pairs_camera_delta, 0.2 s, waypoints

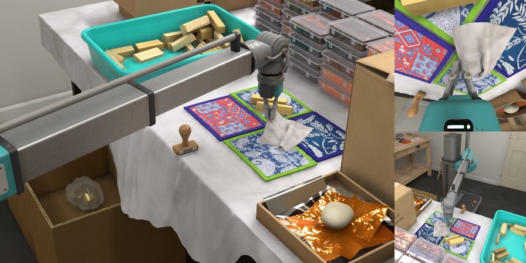R 194 -44 1662, 5 86 51, 92 16 -35, 2. Camera 888, -1 -85 -53

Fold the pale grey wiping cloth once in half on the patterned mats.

position x=-19 y=-4 z=+7 rotation rx=+0.0 ry=+0.0 rz=+0.0 grip=-2
